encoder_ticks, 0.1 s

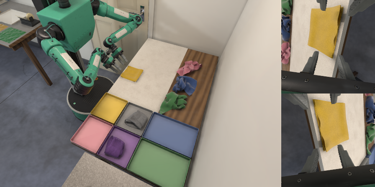R joints 68 22 -111 132 9 -98 22, 432 -20 50, 74 12 -66, 67 1 74, 46. L joints 58 37 -102 138 1 -93 10, 431 89 51, 74 -12 -66, -67 -1 -74, 46. Torso joints 608. Base. Camera 1021 -842 1013, -26 56 -79, 91 42 0
2826,2301,790,3550,2151,938,2293,46,2709,2471,886,3617,2064,989,2165,46,608,0,0,2048

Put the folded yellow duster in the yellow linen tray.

2839,2293,804,3584,2172,900,2295,49,2727,2464,894,3652,2088,950,2166,49,608,0,0,2048
